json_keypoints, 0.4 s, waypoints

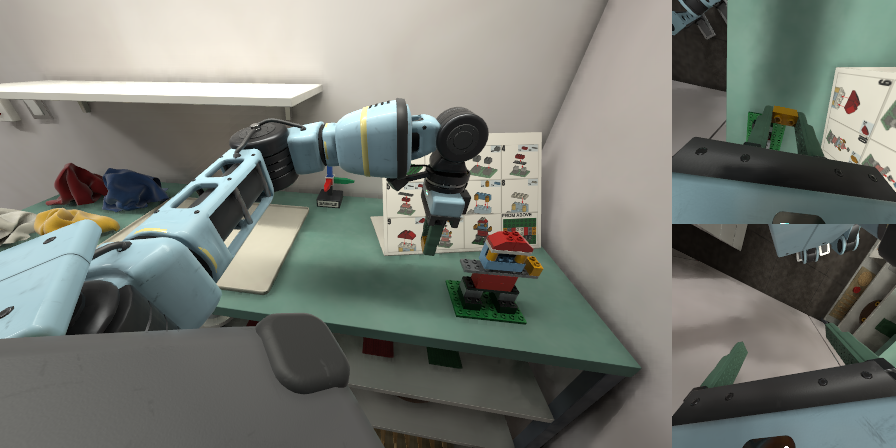R 270 -310 326, 0 0 -100, 0 100 0, 110. L 535 337 121, -2 1 -100, 63 78 -1, 31. Base. Head 60 33. Camera 178 78 427, 41 73 -55, 87 -49 0
{"right": {"points": [270.2, -309.6, 446.0, 270.3, -374.9, 326.1, 270.2, -244.9, 325.8]}, "left": {"points": [536.7, 336.5, 240.7, 550.9, 357.1, 120.5, 518.8, 317.2, 120.8]}, "base": [0.0, 0.0, 0.000], "head": [1.055, 0.578]}

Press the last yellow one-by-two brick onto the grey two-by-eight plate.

{"right": {"points": [270.4, -310.5, 446.1, 270.4, -375.4, 326.1, 270.4, -245.4, 326.1]}, "left": {"points": [576.7, 274.0, 249.1, 581.3, 282.5, 129.0, 568.9, 266.8, 129.1]}, "base": [0.0, -0.3, 0.000]}
